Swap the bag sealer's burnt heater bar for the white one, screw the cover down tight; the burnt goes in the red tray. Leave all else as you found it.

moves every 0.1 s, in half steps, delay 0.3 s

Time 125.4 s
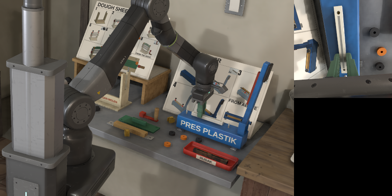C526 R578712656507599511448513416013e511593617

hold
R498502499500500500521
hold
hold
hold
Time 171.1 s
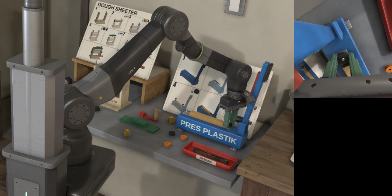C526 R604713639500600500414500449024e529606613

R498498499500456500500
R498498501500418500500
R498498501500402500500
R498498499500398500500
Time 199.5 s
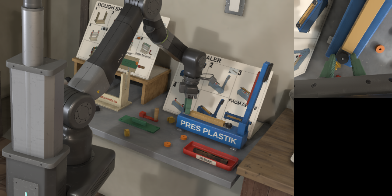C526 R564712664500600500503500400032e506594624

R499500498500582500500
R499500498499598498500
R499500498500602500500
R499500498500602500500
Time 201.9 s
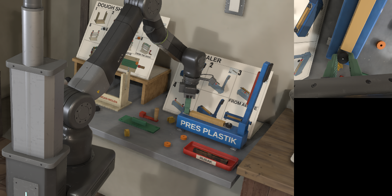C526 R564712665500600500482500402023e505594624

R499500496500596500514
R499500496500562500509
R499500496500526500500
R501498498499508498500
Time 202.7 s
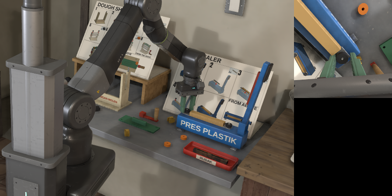C526 R563712664500600500410500457032e506594624

R498496501500398500500
R499496498500398500500
R499498498500406500481
R498498499500440500500
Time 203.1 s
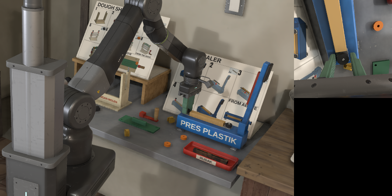C526 R564712664501600500457500410032e506594624

R498498501500474500500
hold
R499498498500506500500
R499498498500544500500
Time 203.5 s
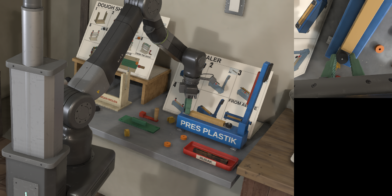C526 R564712665500600500504500400025e506594624

R499498498500582500500
R499498498500600500500
R499500498500604500500
R499500498500604500500
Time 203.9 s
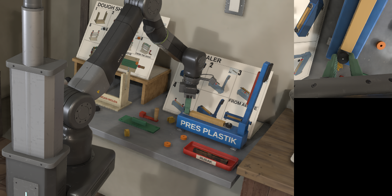C526 R564712665500600500483500402025e506594624

R499500498500598500515
R499498496500564500507
R499498496498528501500
hold
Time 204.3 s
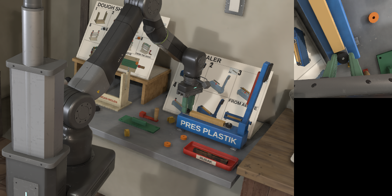C526 R564712665500600500419500441025e506594624

R499498496500502500500
hold
hold
hold
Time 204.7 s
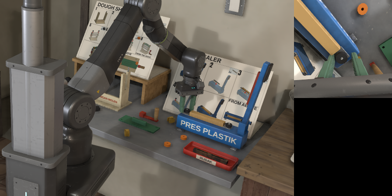C526 R563712664500600500409500458032e505594624

R501500498
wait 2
R501500498500458500500
R501500498499416498500
R498500499499400498500
R496498499500398500500
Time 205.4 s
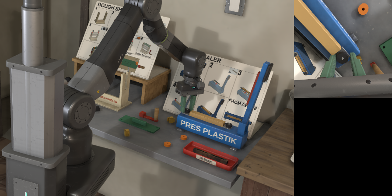C526 R563712664500600500409500458031e505594624

R498498499500400500500
R498498499500406500481
R498498501500438500500
R498498501500474500500
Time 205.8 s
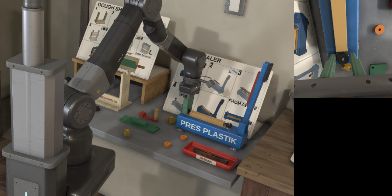C526 R564712664500600500466500406032e506594624

hold
R500500500500506500500
R499500498502544499500
R499500498499582498500
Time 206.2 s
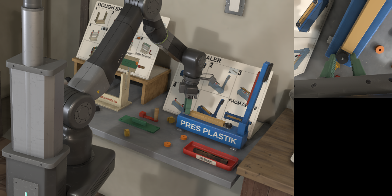C526 R564712664500600500504500400032e506594624

R499500498499600498500
R499500498500602500500
R499500498500602500500
R499500498500596500514
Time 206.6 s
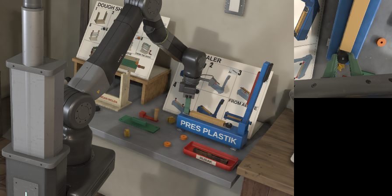C526 R564712665500600500473500404024e506594624

R499500496500562500509
R499500496499526498500
hold
R504498499500494500500
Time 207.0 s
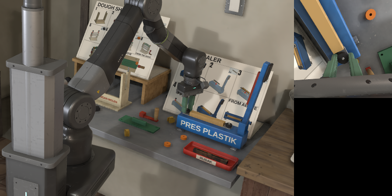C526 R564712665500600500414500448024e506594624

R501500498500458500500
R499500498500418500500
R498498501500400500500
R498498501502398499500
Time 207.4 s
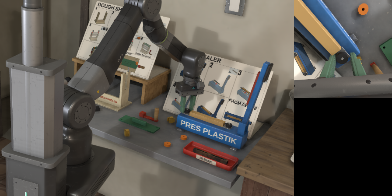C526 R563712664500600499410500457032e506594624

R498498499502398499500
R499498498500406500481
R498498501500440500500
R498498499500474500500
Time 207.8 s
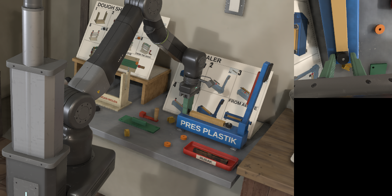C526 R564713665500600500457500410033e506594624

R500500500
R500500500499506498500
R500500500499544498500
R500498500500582500500
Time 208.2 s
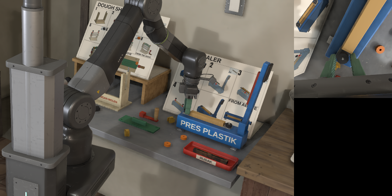C526 R564712665500600500504500400025e506594624

R500498500500600500500
R499498498499604498500
R499498498499604498500
R499498496500596500515
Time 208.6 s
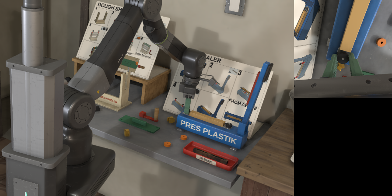C526 R564712665500600500465500406025e506594624

R499498496500562500507
R499498496500526500500
hold
R506500498499494498500
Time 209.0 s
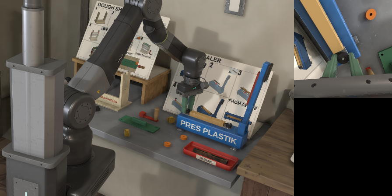C526 R564713665500600500412500453025e506594624

R501500498499458498500
R499500498500420500500
R500500500500402500500
R498498501500398500500
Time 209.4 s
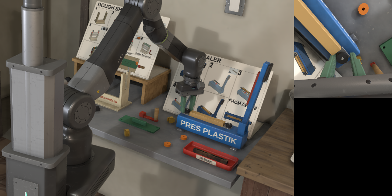C526 R563712664500600500410500457031e506594624

R496498499500398500500
R496498499500404500481
R498498499500438500500
R499498498500476500500
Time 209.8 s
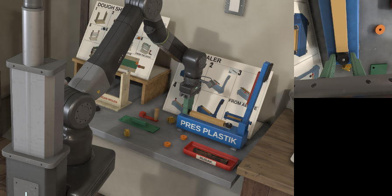C526 R564713664500600500457500410032e506594624

R500498500499494498500
R500498500499506498500
R500498500500544500500
R500498500500582500500
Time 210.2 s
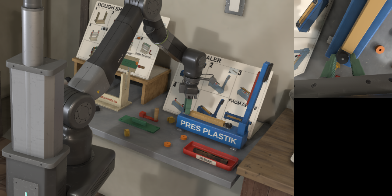C526 R564713665500600500504500400024e506594624

R500498500500600500500
R499498498500602500500
R499496498500604500500
R499498498500598500515
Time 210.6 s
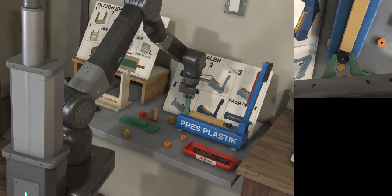C526 R564713665500600500464500407024e506594624

R499498498500562500508
R499498498500526500500
hold
R501498498500494500500
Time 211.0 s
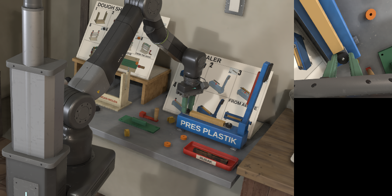C526 R564713665500600500414500449024e506594624

R506498498499456498500
R499500498499418498500
R498500499500402500500
R498498499500398500500
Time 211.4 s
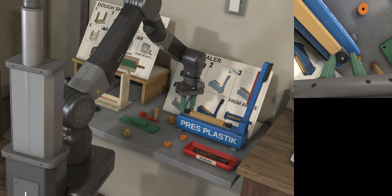C526 R564712665500600500410500457031e506594624

R498498499500398500500
R498498499500406500481
R498498499500438500500
R498498499500474500500
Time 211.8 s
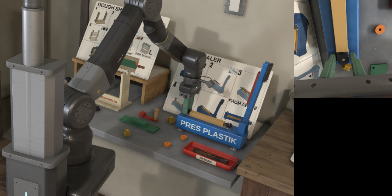C526 R564713664501600500457500410032e506594624

hold
R499498498500506500500
R500498500500544500500
R499498498500582500500
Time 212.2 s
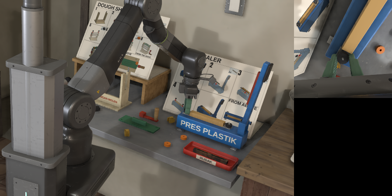C526 R564713665500600500504500400025e506594624

R499498498500600500500
R499498498500604500500
R499498498500604500500
R501498498500596500515
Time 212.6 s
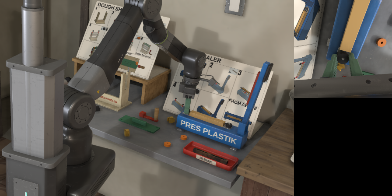C526 R564713665500600500465500406024e506594624

R499498498498564501508
R499498496498528501500
hold
R501498498500502500500
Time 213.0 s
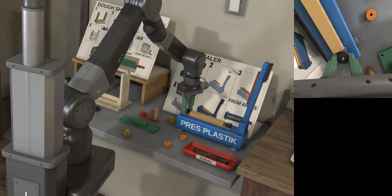C526 R564713665500600500412500452024e506594624

R501500498
hold
hold
hold
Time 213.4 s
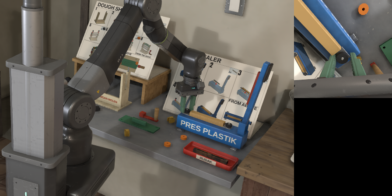C526 R563712664500600500409500458032e506594624

R501500498500458500500
R501500498500416500500
R498500499500400500500
R496498499499400498500
R498498499499400498500
R498498499500404500481
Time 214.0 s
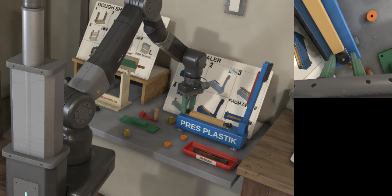C526 R564713664500600500426500432032e506594624

R498498499500438500500
R498498499500476500500
R500500500500494500500
R500500500500506500500
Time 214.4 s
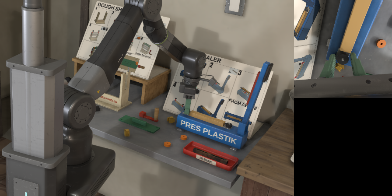C526 R564713664501600500493500400032e506594624

R499498498500544500500
R499498498500582500500
R499498498500598500500
R499498498500602500500
